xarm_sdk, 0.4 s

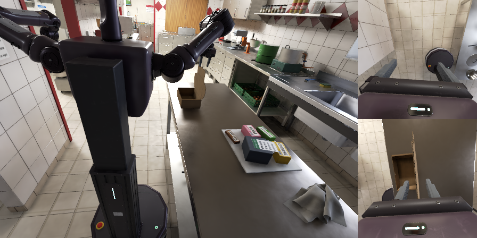R 593 -442 310, 26 3 -97, 13 -99 0, 45. L 405 462 242, 0 0 -100, 0 -100 0, 110. Base. Camera -606 -232 604, 84 -5 -54, 0 -100 8
right.set_servo_cartesian([592.6, -441.9, 309.6, 179.8, -15.1, 7.4])
right.set_gripper_position(345)
left.set_servo_cartesian([404.7, 462.0, 242.4, 179.9, 0.1, 0.0])
left.set_gripper_position(850)
base.move(0.0, 0.0, 0.0)

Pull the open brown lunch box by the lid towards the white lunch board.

right.set_servo_cartesian([592.5, -439.6, 254.7, 179.9, -15.1, 7.3])
right.set_gripper_position(245)
left.set_servo_cartesian([404.9, 461.6, 242.5, 180.0, 0.1, 0.0])
